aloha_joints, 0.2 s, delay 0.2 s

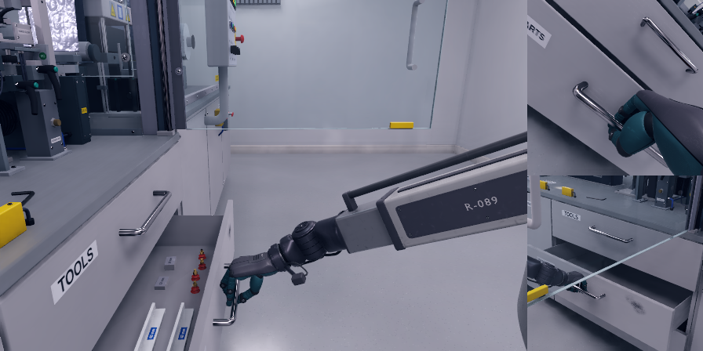R joints -8 61 80 74 -31 -94, 646 204 74, 25 24 -94, 67 66 35, 0, tips 16 47 116, 21 57 122, 4 57 121, -12 56 118, -27 63 108. Torso joints 355. Camera 92 663 597, 68 -68 -29, -71 -71 0
[-0.146, 1.058, 0.080, 1.298, -0.539, -1.632, 0.00, 0.016, 0.047, 0.116, 0.021, 0.057, 0.122, 0.004, 0.057, 0.121, -0.012, 0.056, 0.118, -0.027, 0.063, 0.108, 0.355]

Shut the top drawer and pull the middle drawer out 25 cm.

[-0.049, 1.008, 0.034, 1.346, -0.610, -1.752, 0.00, 0.017, 0.049, 0.116, 0.021, 0.047, 0.118, 0.004, 0.058, 0.121, -0.012, 0.057, 0.118, -0.027, 0.059, 0.108, 0.355]
